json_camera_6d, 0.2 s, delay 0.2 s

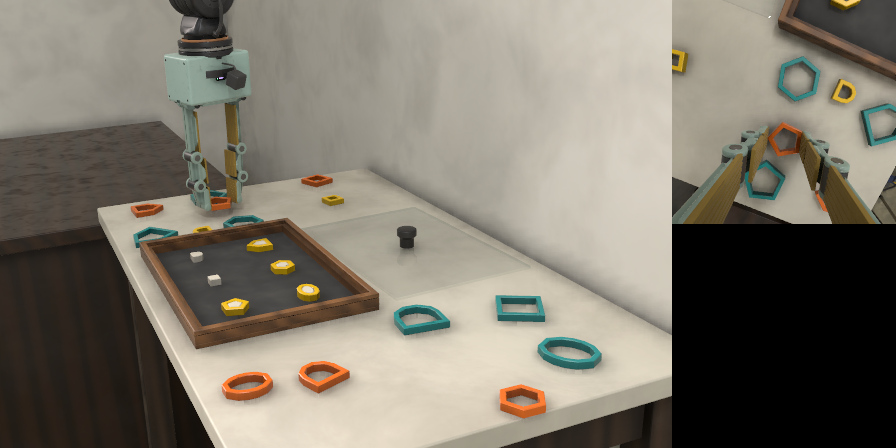R -204 -57 1466, 4 94 33, -78 23 -58, 48. Camera 459, -3 -94 -33
{"arm": {"position": [-0.204, -0.057, 1.466], "rotation": [0.620, 0.235, -0.749, -0.783, 0.233, -0.576], "gripper": 0.048}}

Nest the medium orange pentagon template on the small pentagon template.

{"arm": {"position": [-0.196, -0.078, 1.410], "rotation": [0.593, 0.240, -0.769, -0.805, 0.221, -0.551], "gripper": 0.038}}
